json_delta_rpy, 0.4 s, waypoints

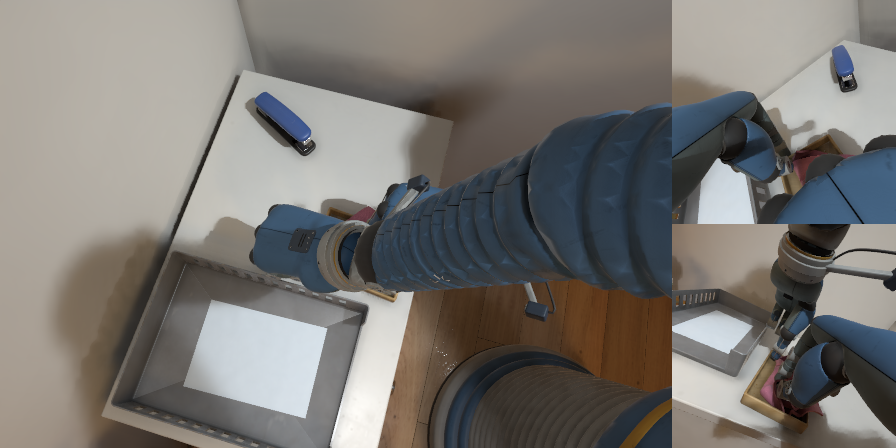R 604 257 40, 13 34 -93, 69 64 33, 0, tips 26 62 198, 35 84 201, 11 72 101, -19 69 90. L 665 361 33, -4 -4 -100, -77 -64 5, 0, tips 26 -61 198, 30 -88 201, 11 -71 108, -18 -67 95. Camera 469 417 817, 27 -15 -95, -49 -87 0

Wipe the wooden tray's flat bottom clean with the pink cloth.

{"right": {"position": {"x": -24.3, "y": 18.8, "z": -5.9}, "rotation": {"roll": 0.4, "pitch": 0.0, "yaw": 0.1}, "thumb": {"thumb_x": 3.7, "thumb_y": 21.3, "thumb_z": -8.1}, "index": {"index_x": -0.1, "index_y": -25.2, "index_z": -10.2}, "middle": {"middle_x": 0.1, "middle_y": -0.5, "middle_z": 0.8}, "ring": {"ring_x": 0.0, "ring_y": 0.1, "ring_z": 0.0}}, "left": {"position": {"x": -0.2, "y": -0.8, "z": -0.8}, "rotation": {"roll": 0.0, "pitch": 0.1, "yaw": 0.0}, "thumb": {"thumb_x": 0.0, "thumb_y": -7.1, "thumb_z": -2.0}, "index": {"index_x": 1.1, "index_y": 5.0, "index_z": -1.7}, "middle": {"middle_x": 0.0, "middle_y": -0.2, "middle_z": -0.4}, "ring": {"ring_x": 0.0, "ring_y": 0.0, "ring_z": -0.1}}}
